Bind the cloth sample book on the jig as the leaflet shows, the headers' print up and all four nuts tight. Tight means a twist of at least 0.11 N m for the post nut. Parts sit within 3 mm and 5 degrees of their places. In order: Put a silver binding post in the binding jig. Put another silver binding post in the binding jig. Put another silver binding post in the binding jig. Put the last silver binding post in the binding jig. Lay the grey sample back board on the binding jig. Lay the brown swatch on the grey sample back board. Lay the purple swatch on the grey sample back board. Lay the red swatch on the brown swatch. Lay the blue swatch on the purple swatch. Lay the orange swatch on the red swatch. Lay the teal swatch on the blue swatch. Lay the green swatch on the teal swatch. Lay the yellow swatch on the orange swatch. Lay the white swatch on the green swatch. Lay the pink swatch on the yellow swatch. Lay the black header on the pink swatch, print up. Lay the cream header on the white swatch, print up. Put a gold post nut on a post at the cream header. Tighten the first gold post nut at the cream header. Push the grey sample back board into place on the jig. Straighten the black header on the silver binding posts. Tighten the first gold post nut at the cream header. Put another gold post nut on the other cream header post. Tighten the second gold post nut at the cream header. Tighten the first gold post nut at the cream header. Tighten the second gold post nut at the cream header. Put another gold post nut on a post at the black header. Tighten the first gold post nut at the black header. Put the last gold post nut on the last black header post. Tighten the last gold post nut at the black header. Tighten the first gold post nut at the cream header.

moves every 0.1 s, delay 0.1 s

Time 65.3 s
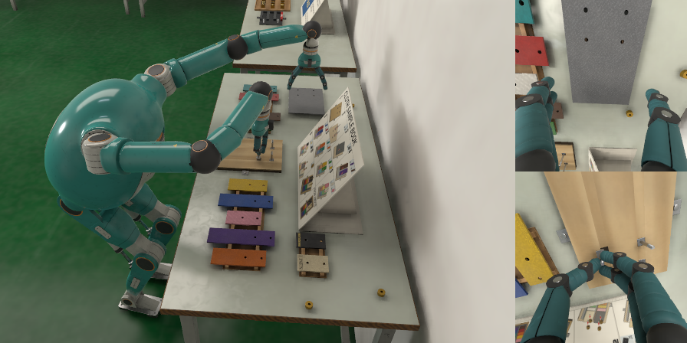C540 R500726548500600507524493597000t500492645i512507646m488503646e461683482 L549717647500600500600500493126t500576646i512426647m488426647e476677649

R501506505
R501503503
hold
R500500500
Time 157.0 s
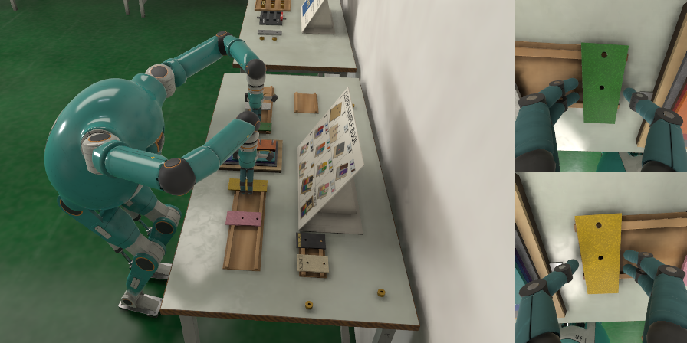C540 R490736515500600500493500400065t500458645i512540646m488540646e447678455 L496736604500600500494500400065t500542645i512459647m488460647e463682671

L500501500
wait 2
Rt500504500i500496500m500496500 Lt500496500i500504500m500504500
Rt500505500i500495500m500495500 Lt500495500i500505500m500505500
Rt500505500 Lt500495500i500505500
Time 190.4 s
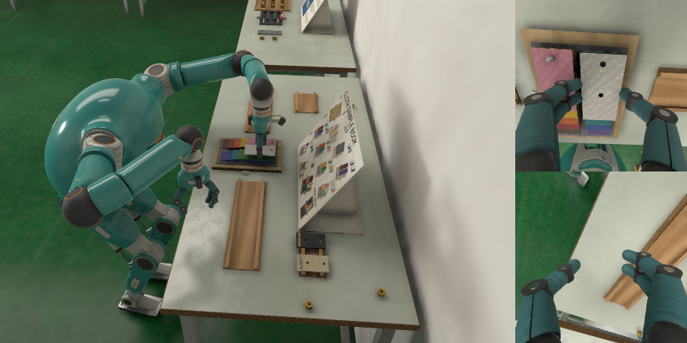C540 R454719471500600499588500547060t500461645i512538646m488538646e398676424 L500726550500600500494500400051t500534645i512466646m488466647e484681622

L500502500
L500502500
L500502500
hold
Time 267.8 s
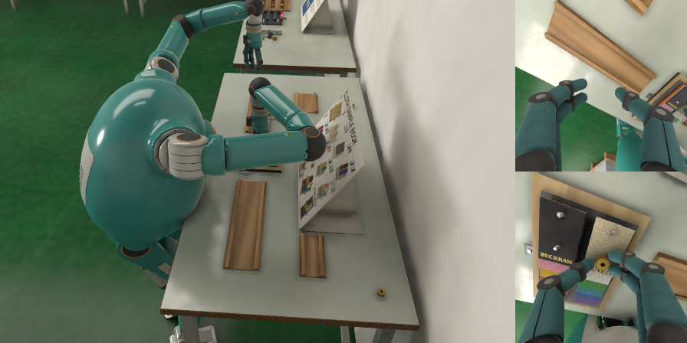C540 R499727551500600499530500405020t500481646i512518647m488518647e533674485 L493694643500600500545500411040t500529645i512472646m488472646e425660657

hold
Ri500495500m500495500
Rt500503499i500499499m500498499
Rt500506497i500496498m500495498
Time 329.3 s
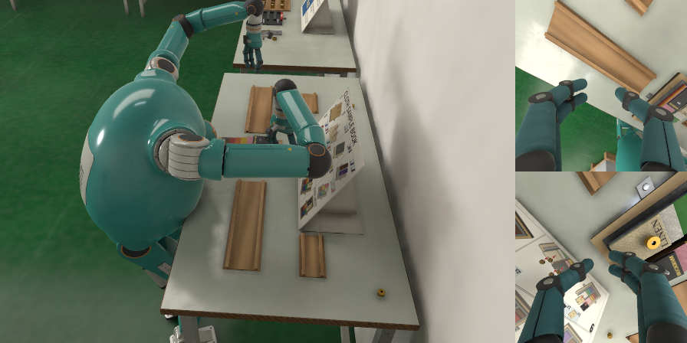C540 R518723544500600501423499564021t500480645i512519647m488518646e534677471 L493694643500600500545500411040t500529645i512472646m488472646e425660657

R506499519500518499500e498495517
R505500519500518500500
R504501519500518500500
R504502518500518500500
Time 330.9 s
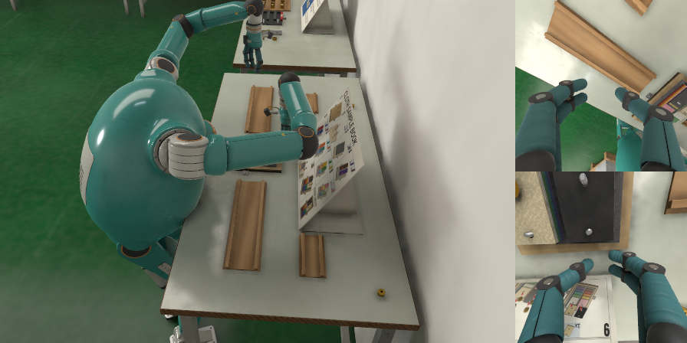C540 R524731569500600501508499600021t500480645i512519647m488518646e529680494 L493694643500600500545500411040t500529645i512472646m488472646e425660657

R498506500
R498505500
R499504500
hold
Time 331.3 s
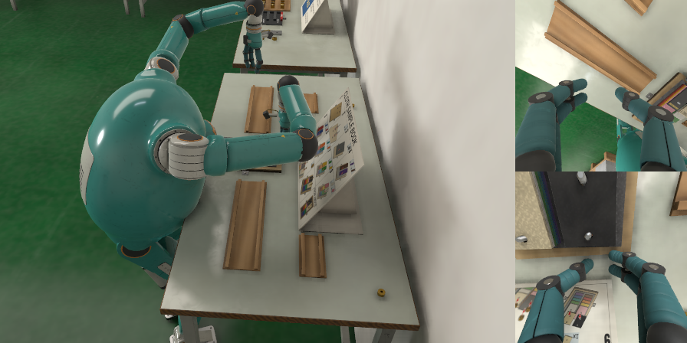C540 R523734569500600500507499600021t500480645i512519647m488518646e529682494 L493694643500600500545500411040t500529645i512472646m488472646e425660657

hold
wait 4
R499500500
hold
R499501500
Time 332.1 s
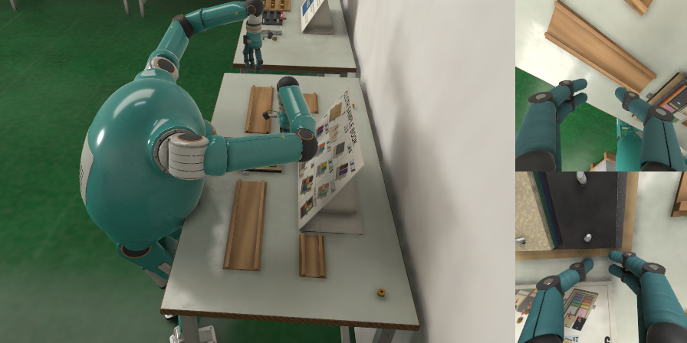C540 R523734569500600501507499600021t500480645i512519647m488518646e529682494 L493694643500600500545500411040t500529645i512472646m488472646e425660657

R499501500
hold
R499501500
R498501500
R498500500
R498500500
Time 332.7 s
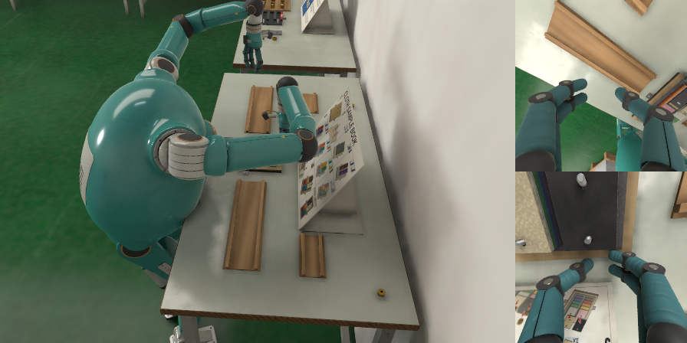C540 R522734569501600501507499600021t500481645i512518646m488518646e529682494 L493694643500600500545500411040t500529645i512472646m488472646e425660657

hold
hold
hold
hold
Ri500500501
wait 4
R497500500
hold
R496500501
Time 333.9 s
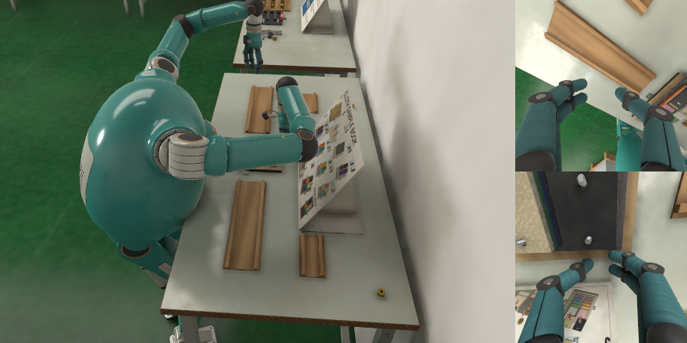C540 R522734569501600501507499600021t500480646i512518647m488518646e529682494 L493694643500600500545500411040t500529645i512472646m488472646e425660657

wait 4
Ri500501499
hold
hold
hold
R501499500
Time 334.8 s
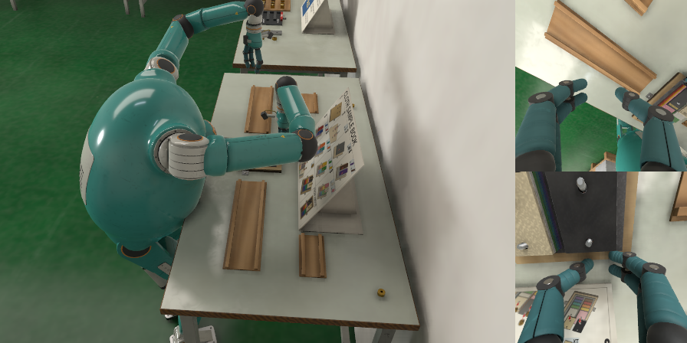C540 R521734569500600500507499600021t500481645i512519646m488518646e529682495 L493694643500600500545500411040t500529645i512472646m488472646e425660657

R503496500
R503488500
R501480501e501485502
R497477502i500499500
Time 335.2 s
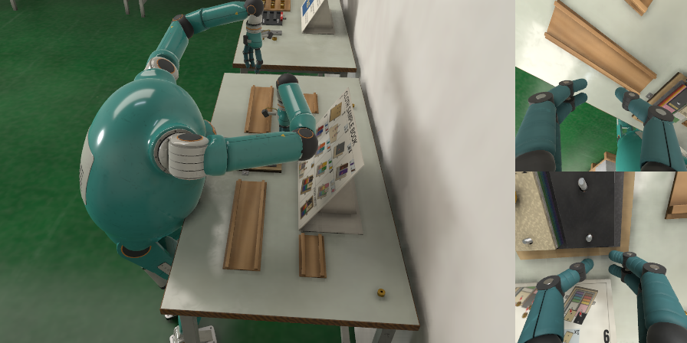C540 R522731569500600501507499600021t500481645i512519646m488518646e529681495 L493694643500600500545500411040t500529645i512472646m488472646e425660657

R493479503
R486485504
R480490504
R477495504
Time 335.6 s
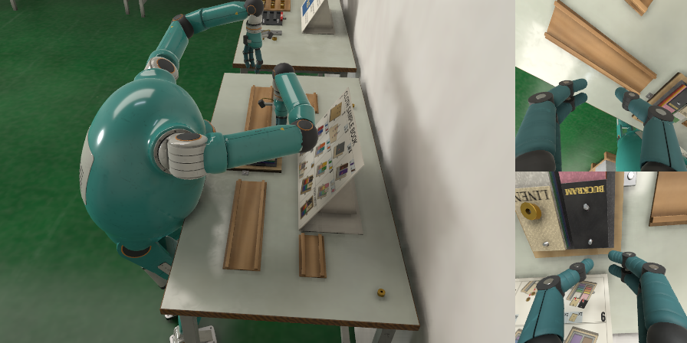C540 R518723571501600501507499600021t500481645i512518646m488518646e528675497 L493694643500600500545500411040t500529645i512472646m488472646e425660657

R476498503
R476499503
R476500503
R477503503
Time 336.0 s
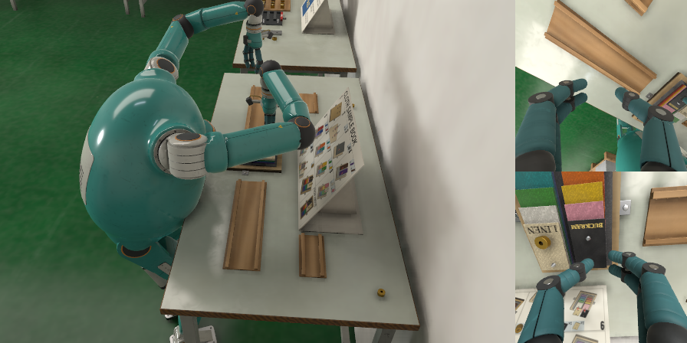C540 R507721572501600501507499600020t500481645i512518646m488518646e527675500 L493694643500600500545500411040t500529645i512472646m488472646e425660657

R479506502
R488507501
R496505500
R500503500
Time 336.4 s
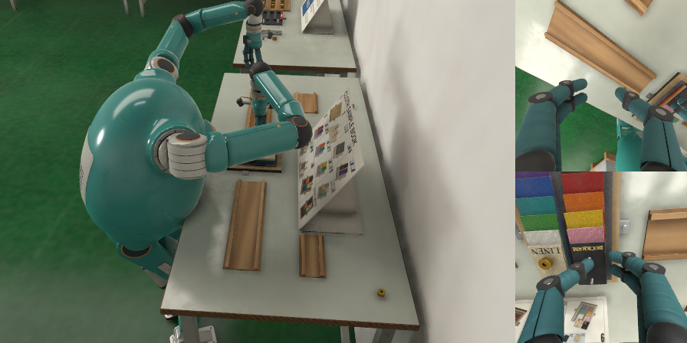C540 R500724573501600500507499600020t500481645i512518646m488518646e525677503 L493694643500600500545500411040t500529645i512472646m488472646e425660657

hold
hold
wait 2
R500501500
R501502500
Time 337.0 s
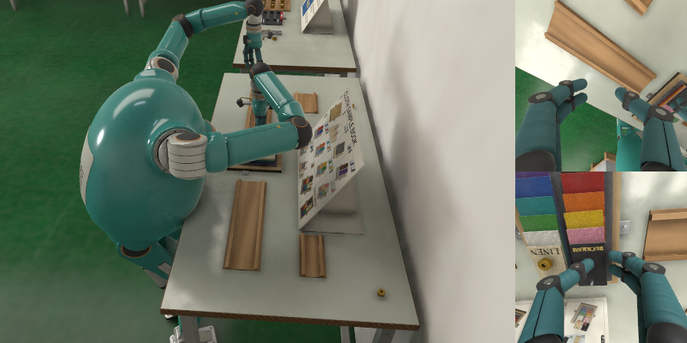C540 R500724573500600500507500600020t500481645i512518646m488518646e525677503 L493694643500600500545500411040t500529645i512472646m488472646e425660657

R501503500
R501504500
hold
R501504500t500499501
hold
R502505501
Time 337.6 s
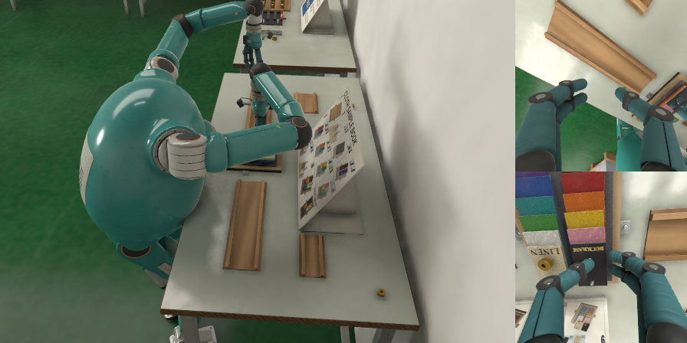C540 R500724573500600500507500600020t500481645i512518646m488518646e525677503 L493694642500600500545500411040t500529645i512472646m488472646e425660657

Rt500498501
hold
R501506501
hold
Rt500498502
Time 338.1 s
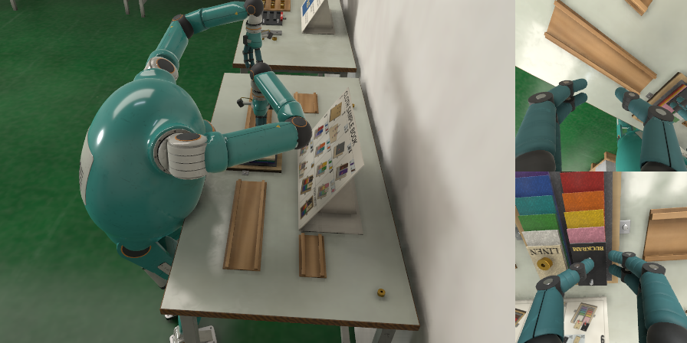C540 R500724573500600500507500600020t500481645i512518646m488518646e525677504 L493694642500600500545500411040t500529645i512472646m488472646e425660657

hold
hold
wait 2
R502504500
R502501500
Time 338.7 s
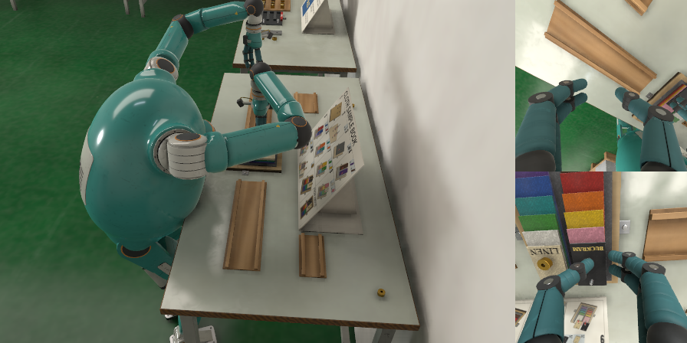C540 R500724573500600500507500600020t500481646i512518646m488518646e525677504 L493694642500600500545500411040t500529645i512472646m488472646e425660657

R501499500
R500497500t500502500i500501500
R500496499500503500500t500502499i500500501m500499500
R500498498500507500500t500503499i500501501m500501500
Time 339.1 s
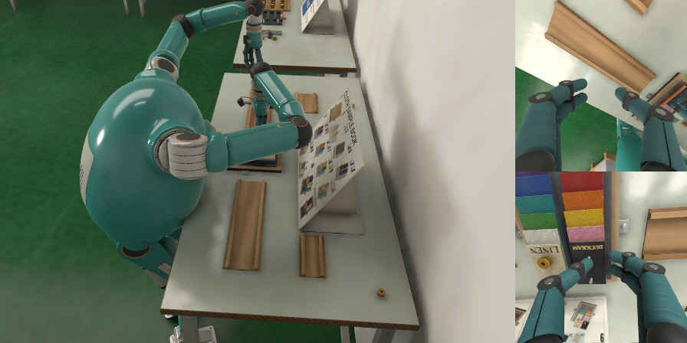C540 R501723573500600500508500600021t500480647i512518646m488518646e525677504 L493694643500600500545500411040t500529645i512472646m488472646e425660657

R500500496500511500500t500501499i500499500m500499500
R501501495500514500500t500501500i500499500m500501500
R501501495500516500500i500498500m500498500e503498495
R501500495500516500500i500499500m500501500e504492495
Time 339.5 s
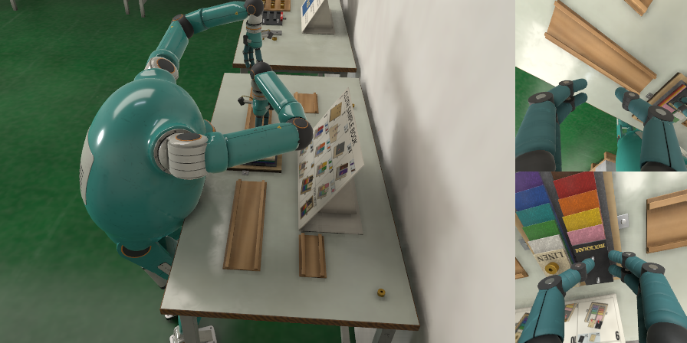C540 R501723571501600500526500597019t500482646i512518647m488518646e526677502 L493694643500600500545500411040t500529645i512472646m488472646e425660657

R500499494500516500500t500504498i500497499m500497499e503493495
R500500495500516500500t500501500i500498500m500498500
R501500495500516500500t500504499i500498500
R500501495500515500500t500500501m500498501
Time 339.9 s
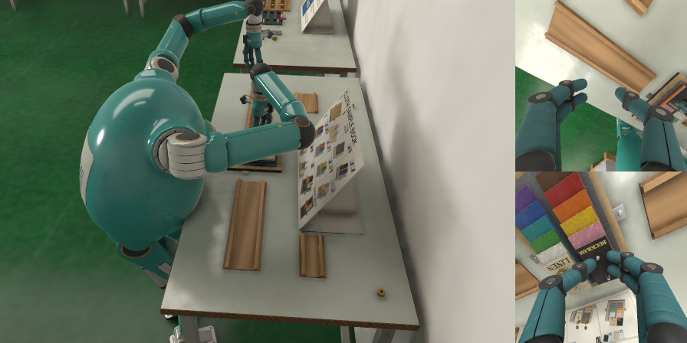C540 R501723569501600500549500587015t500484645i512516646m488516646e527675500 L493694643500600500545500411040t500529645i512472646m488472646e425660657

R500500496500512500500t500503499i500498499m500499499
R500501497500509500500t500499500i500499500m500499500
R500501499500505500500t500499500
R500502500i500501501
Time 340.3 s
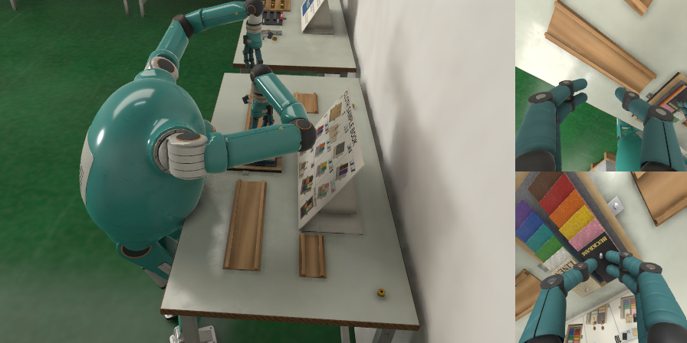C540 R501723567501600500563499578012t500485645i512514646m488515646e528676499 L493694643500600500545500411040t500529645i512472646m488472646e425660657

R500503500
R499504500
R499505500
R500505500
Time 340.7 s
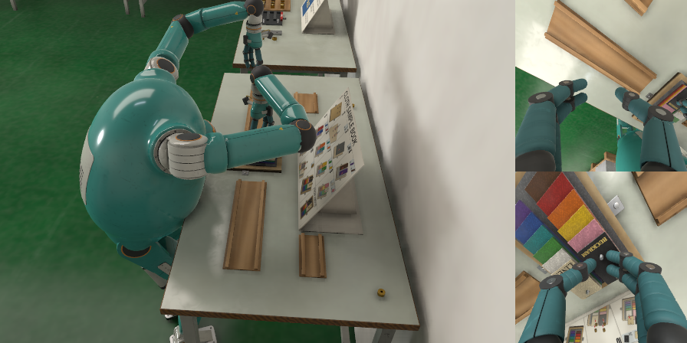C540 R501724567501600500563499577014t500484645i512515647m488515646e527677499 L493694643500600500545500411040t500529645i512472646m488472646e425660657

R500504500
hold
R500501500
hold
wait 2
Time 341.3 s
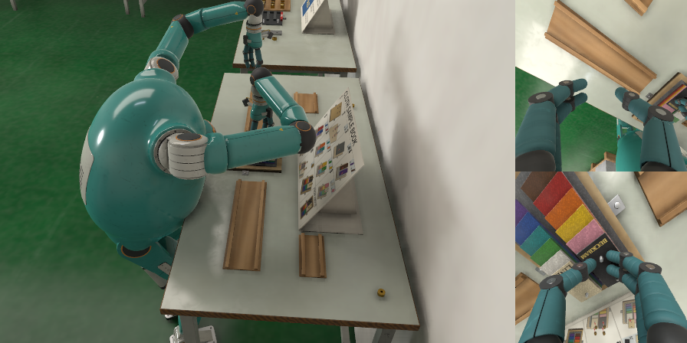C540 R501726567501600500563499578014t500484645i512515647m488515646e527678499 L493694643500600500545500411040t500529645i512472646m488472646e425660657

Ri500500499
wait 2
R501501500
hold
R501501499
R501502499t500503500i500497500m500496500
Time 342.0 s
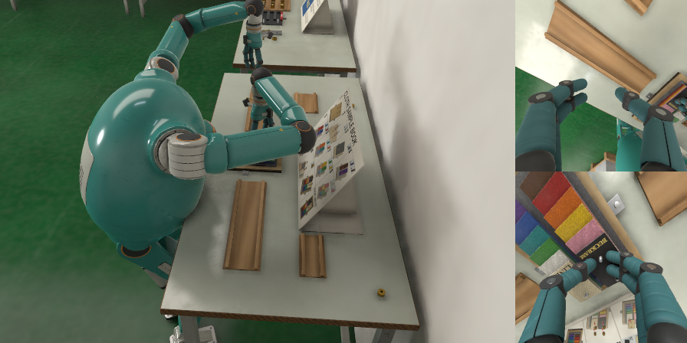C540 R501726567501600500563499578013t500484645i512515646m488515646e527678498 L493694643500600500545500411040t500529645i512472646m488472646e425660657

Rt500504500i500497501m500495500
Rt500504500i500497501
Rt500504500i500496500m500495500
Rt500504500i500495500m500495500
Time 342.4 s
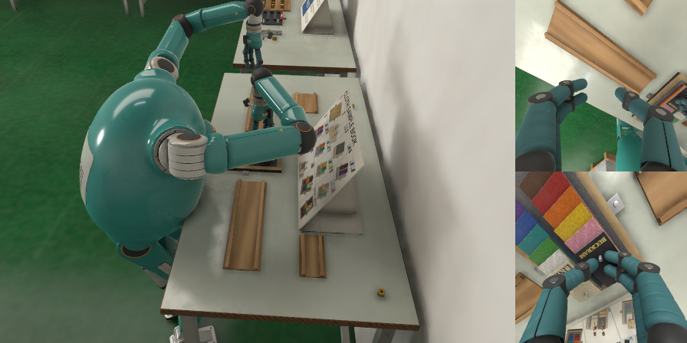C540 R501726567501600500563499578006t500488645i512513647m488511646e528678498 L493694643500600500545500411040t500529645i512472646m488472646e425660657

Rt500504500i500495500m500495500
Rt500504500i500496500m500495500
Rt500504500i500496500
Rt500501500i500499500m500499500
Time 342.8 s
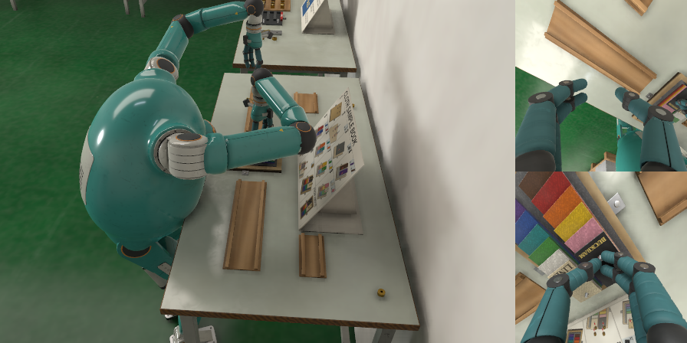C540 R501726567501600500563499578000t500493645i512508646m488505647e528678498 L493694642500600500545500411040t500529645i512472646m488472646e425660657

Rt500505498i500496498m500496498
Rt500508496i500494497m500494497
hold
Rm500495498
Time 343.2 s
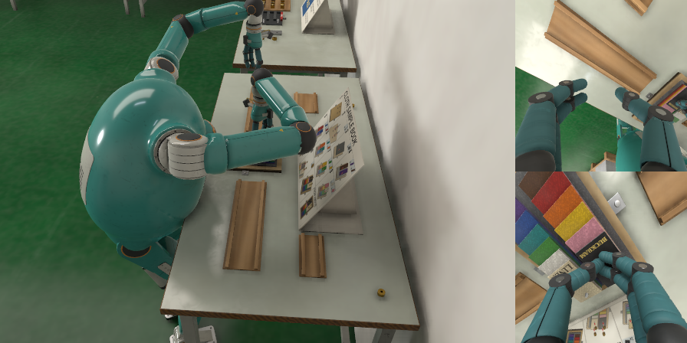C540 R501727567501600500563499578000t500497644i512505645m488502645e528678498 L493694643500600500545500411040t500529645i512472646m488472646e425660657

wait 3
R501501501
R501501501500496500500
R501501500500492500500i500496499
R501500500500487500500
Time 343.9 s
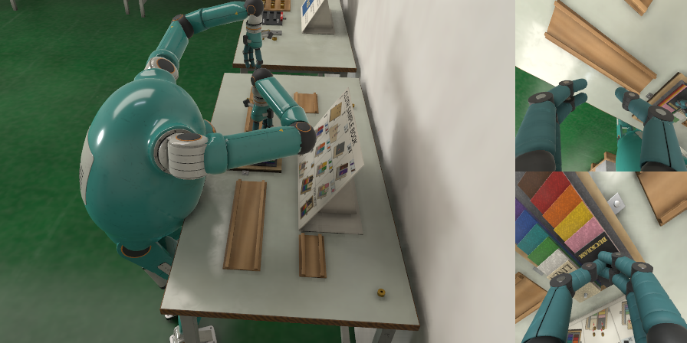C540 R501727567501600500561499579000t500498643i512504645m488499644e528678498 L493694643500600500545500411040t500529645i512472646m488472646e425660657

R500500501500483500500
R500501501500482500500
R500501501500482500500
R500501501500481500500
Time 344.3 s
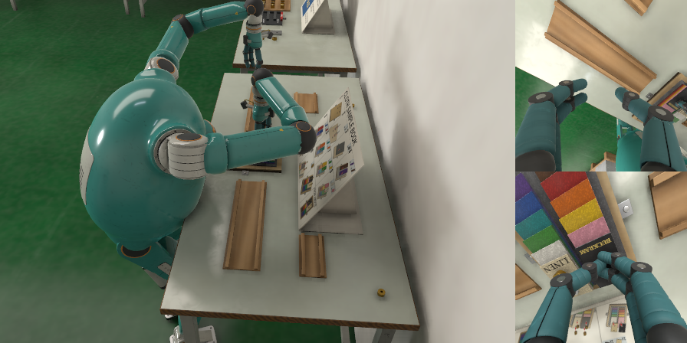C540 R502727568501600500541499591000t500499643i512503645m488498644e528678498 L493694643500600500545500411040t500529645i512472646m488472646e425660657

R500500501500481500500t500501499i500498499m500501500
R500500501500482500500t500500501i500499500m500501501
R500501501500482500500t500497502i500502501m500503502
R500501501500482500500
